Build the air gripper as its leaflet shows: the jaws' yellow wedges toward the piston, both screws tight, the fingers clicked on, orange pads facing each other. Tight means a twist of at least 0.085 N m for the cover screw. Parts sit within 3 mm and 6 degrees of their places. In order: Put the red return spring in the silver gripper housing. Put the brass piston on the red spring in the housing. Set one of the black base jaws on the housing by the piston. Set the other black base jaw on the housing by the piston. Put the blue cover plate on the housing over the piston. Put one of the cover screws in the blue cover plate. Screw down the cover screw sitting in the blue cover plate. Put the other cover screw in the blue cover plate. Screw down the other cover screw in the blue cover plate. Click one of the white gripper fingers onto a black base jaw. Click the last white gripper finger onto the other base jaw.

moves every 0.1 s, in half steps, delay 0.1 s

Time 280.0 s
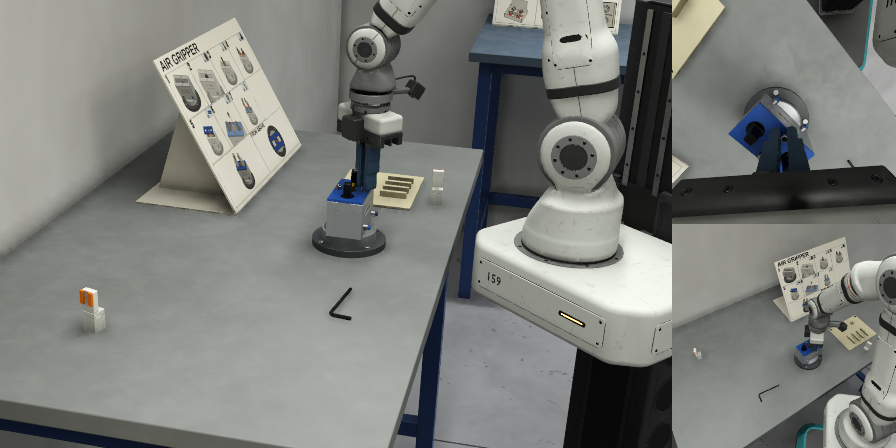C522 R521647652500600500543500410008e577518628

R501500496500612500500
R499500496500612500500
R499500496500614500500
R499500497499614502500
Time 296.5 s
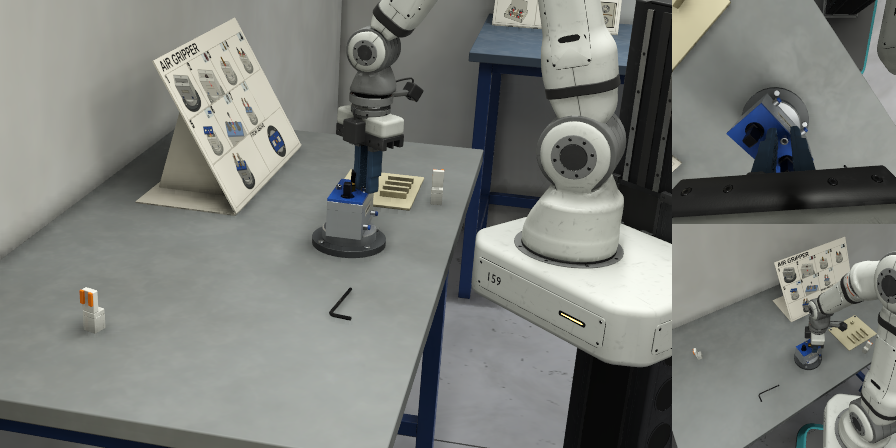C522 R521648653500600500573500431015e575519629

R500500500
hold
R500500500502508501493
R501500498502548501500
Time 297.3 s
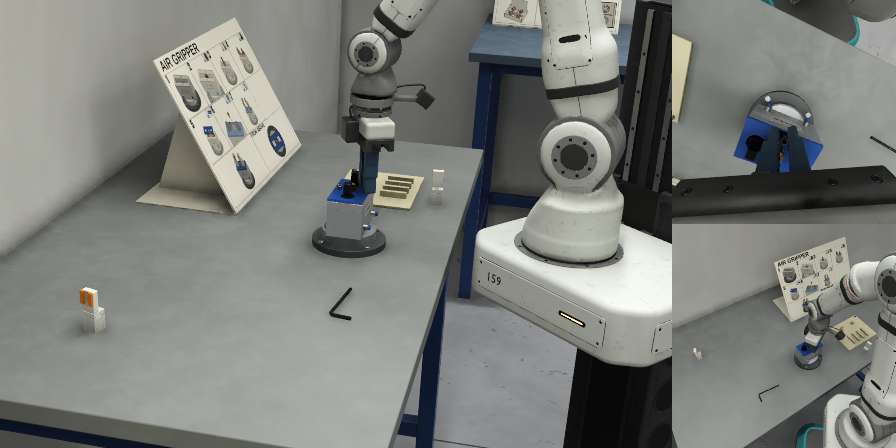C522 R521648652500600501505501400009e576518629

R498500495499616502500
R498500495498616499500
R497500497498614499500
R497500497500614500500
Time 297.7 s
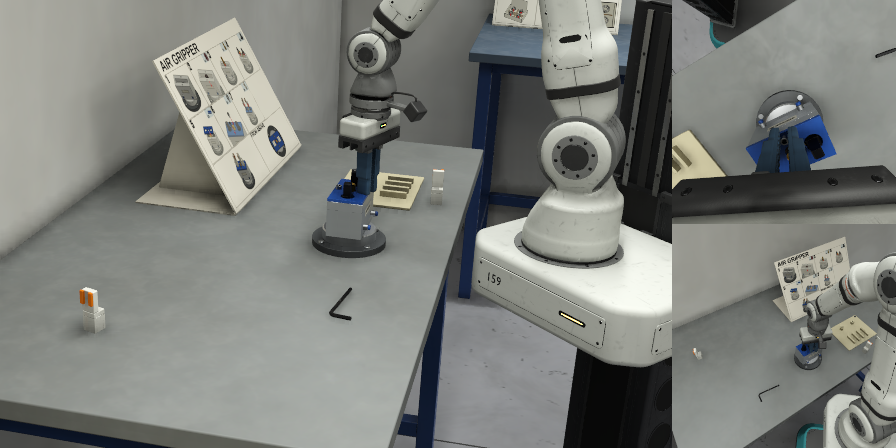C522 R520648651500600500427500432009e575518628

R497500497499600502506
R500500500499518502500
R504498501500430500500
R505498504500390500500
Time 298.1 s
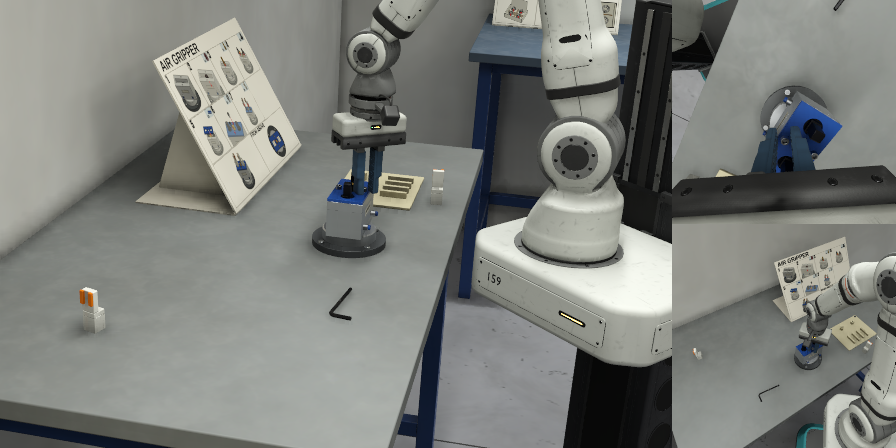C522 R520648651500600500417500444015e576518628

R504498506500382500500
R502500505500380500500
R501500504500380500500
R500500506500382500500
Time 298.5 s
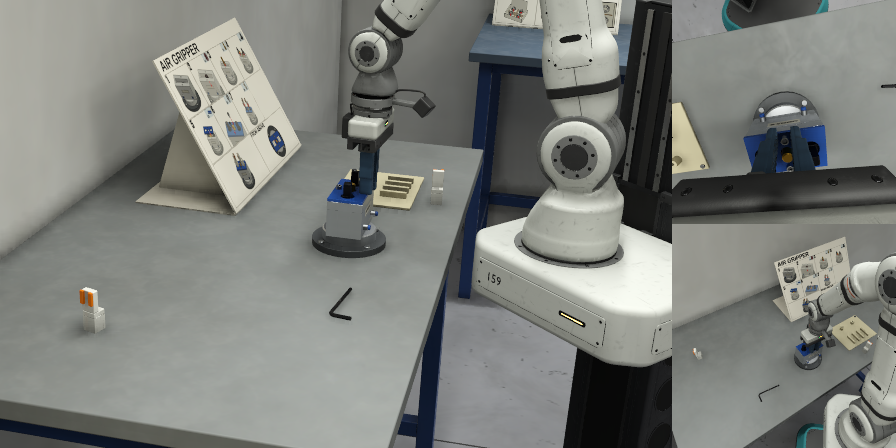C522 R521648652500600500492500400015e576518629

R500500506500382500500
R499500504502380501500
R497500503502396501493
R497500501500480500500
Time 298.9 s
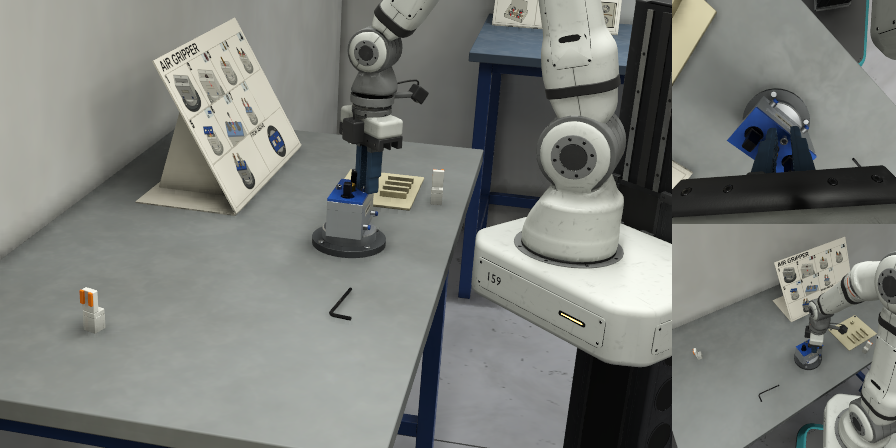C522 R521648653500600500570500428012e576518629

R501500498500570500500
R504500495500612500500
R502500494500620500500
R502500494500620500500
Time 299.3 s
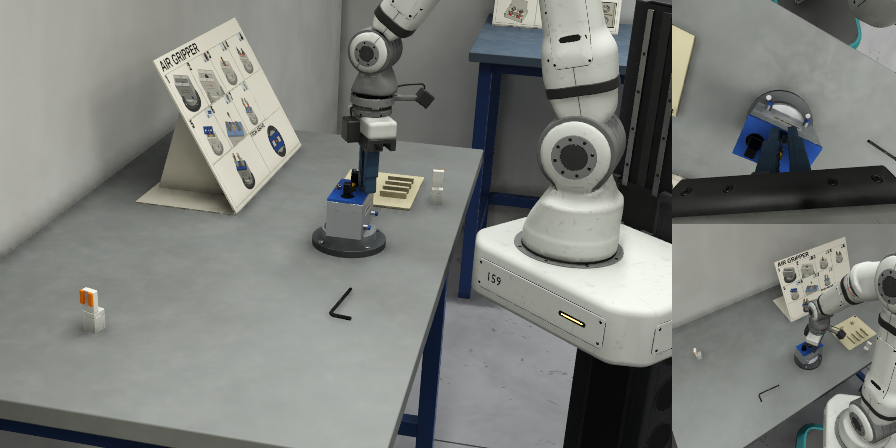C522 R521648652500600500509500400009e576518629

R499500496500618500500
R499500496498618499500
R497500497498620499500
R497500497500620500500
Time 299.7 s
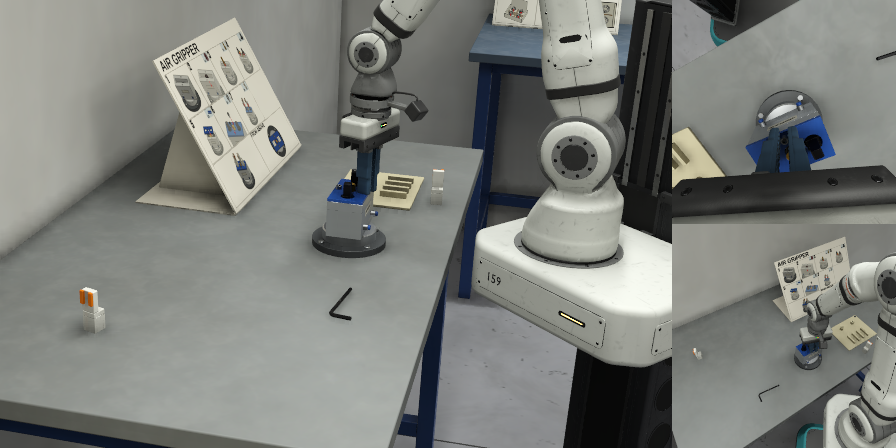C522 R520648651500600500428500431009e576518628

R496500499500602500505
R500500500500520500500
R503500503500432500500
R503500503500390500500
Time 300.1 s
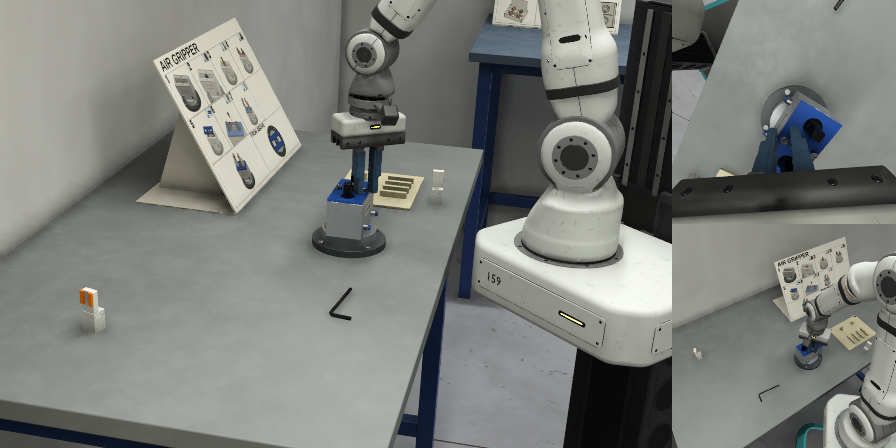C522 R520648651500600500417500444014e575518628

R503498503500380500500
R502498505500380500500
R502500505500382500500
R500500506500382500500
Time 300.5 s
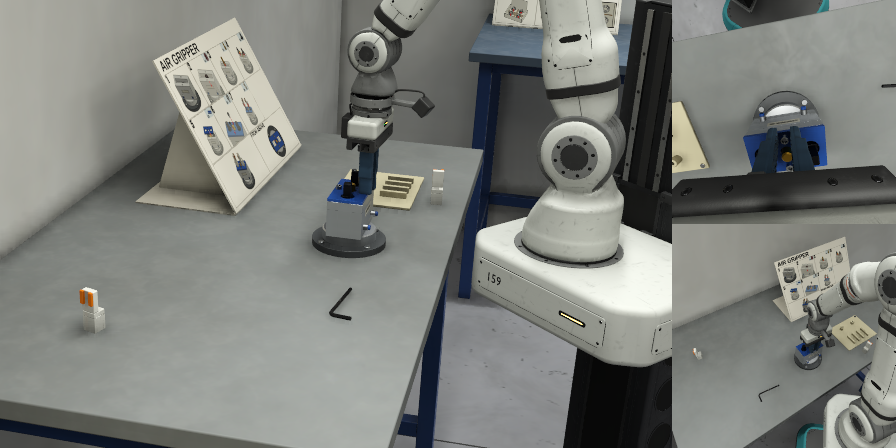C522 R521648652500600500492500400014e576518629

R498500506500380500500
R498500506500380500500
R499500504500398500494
R500500500500480500500
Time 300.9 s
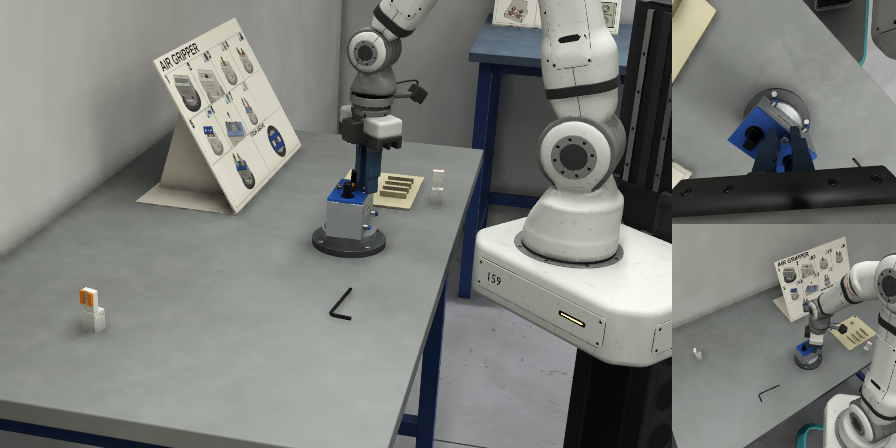C522 R521648653500600500569500428014e575518629

R503500499500570500500
R503498497500612500500
R501498496500618500500
R499498496500618500500
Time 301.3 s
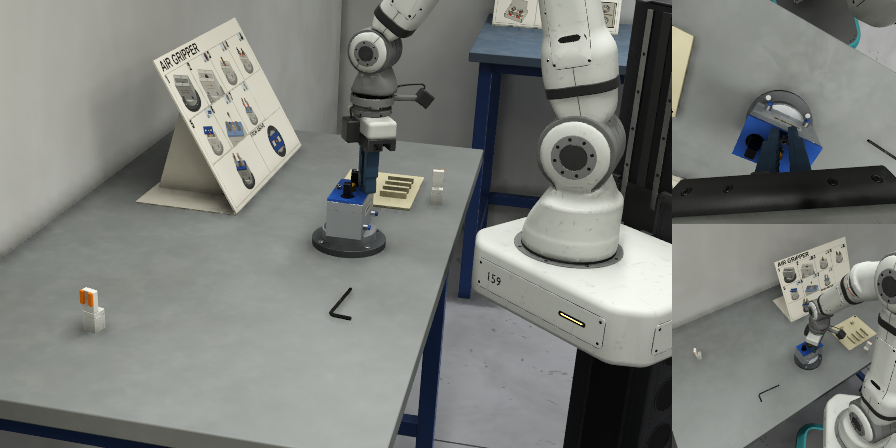C522 R521648652500600500509500400009e576518629

R499498496500620500497
R498498495500620500500
R497498497500618500500
R497498497500618500500
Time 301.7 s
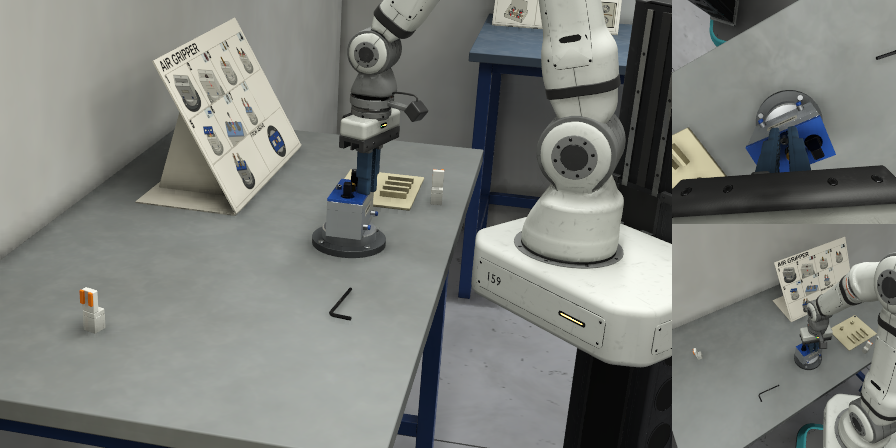C522 R520648651500600500428500430009e576518628

R496498499500602500505
R500498500500520500500
R503498503500432500500
R505498504500390500500
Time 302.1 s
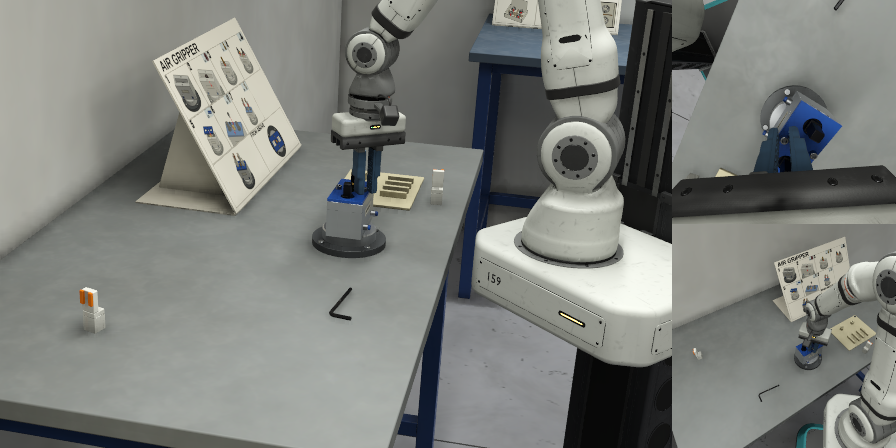C522 R520648651500600500417500444014e576518628

R505500504500382500500
R502500505500380500500
R502498505500380500500
R501498504500382500500
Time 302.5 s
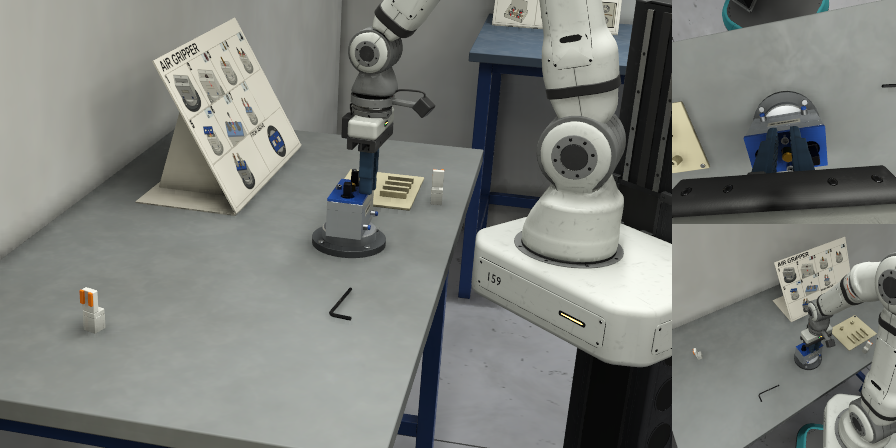C522 R521648652500600500492500400014e576518628

R501500504501382498500
R498500506501380498500
R496500505500396500494
R499500502500480500500
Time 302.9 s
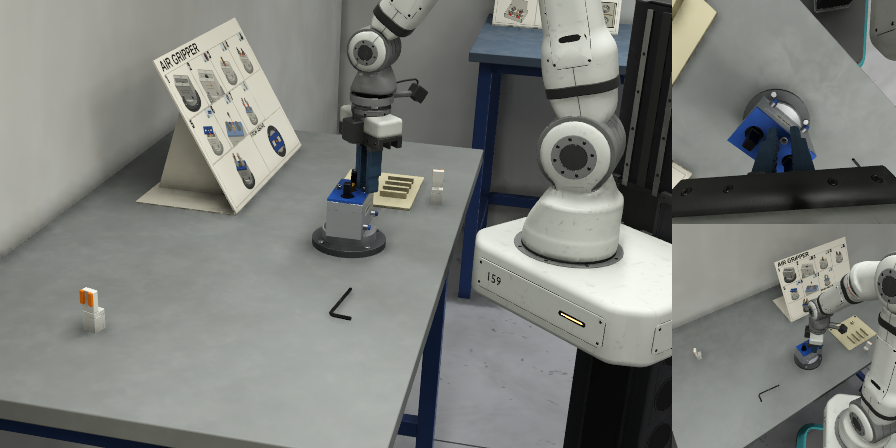C522 R521648653500600500570500428014e576518629

R501500496500570500500
R502500494500612500500
R500500494500620500500
R498500493500618500497
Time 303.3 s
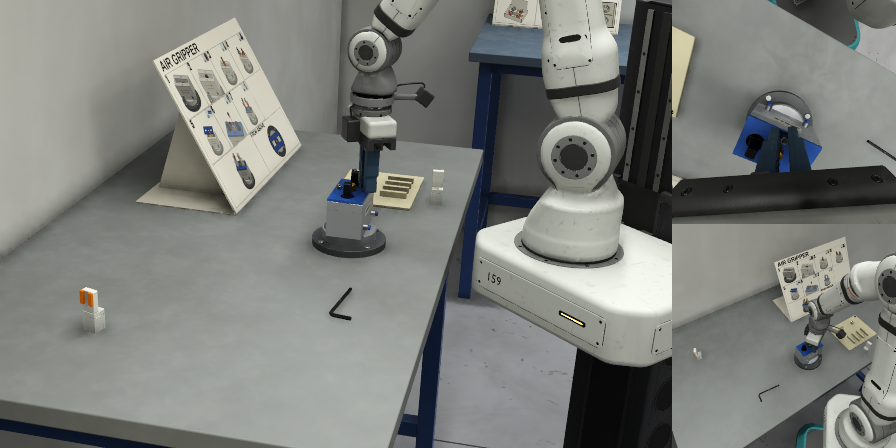C522 R521648652500600500509500400009e576518629

R498500495500618500500
R498500495500620500500
R495500496499620502500
R494500498499618502500
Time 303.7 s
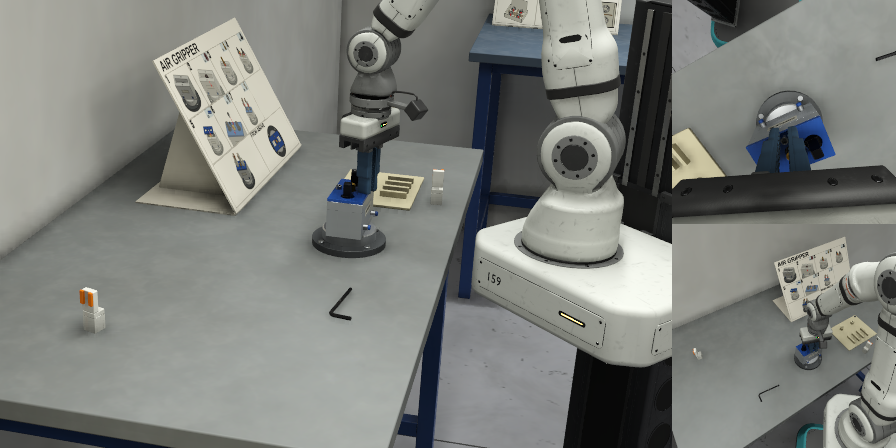C522 R521648651500600500428500431009e576518628

R496500499500602500505
R499500502500522500500
R503500503500434500500
R505500504500392500500
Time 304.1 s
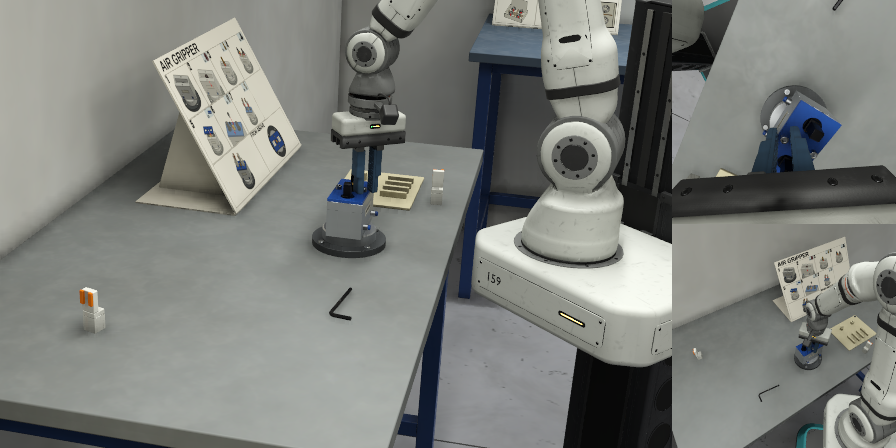C522 R520648651500600500417500445014e576518628

R503500503500386500500
R503500503500386500500
R502500505500384500500
R502500505500384500500
